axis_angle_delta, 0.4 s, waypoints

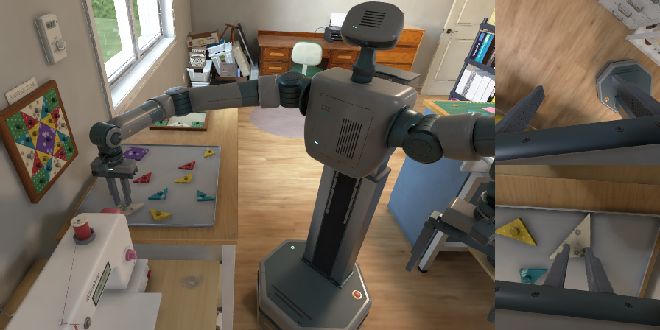R 683 -451 891, -1 0 -100, 67 -74 0, 28. L 440 435 1118, 0 0 -100, 0 -100 0, 128. Base. Camera 954 390 1594, -60 -57 -56, -71 70 5

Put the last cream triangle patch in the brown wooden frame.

right position: 0.3 0.2 -2.1; rotation: -0.09 -0.99 0.14 0.3
left position: 0.0 0.0 0.0
base: 0.0 0.0 0.0
